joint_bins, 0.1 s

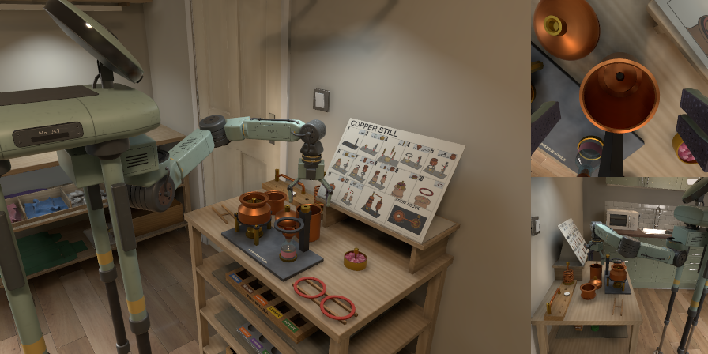R joints -32 104 84 97 -105 -95 68, 714 -155 139, -1 1 -100, 72 -70 -1, 112. Torso joints 621. Base. Camera -121 -1011 715, 56 74 -38, 80 -61 0

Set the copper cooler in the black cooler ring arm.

128 128 128 128 128 128 128 237 128 128 128 128
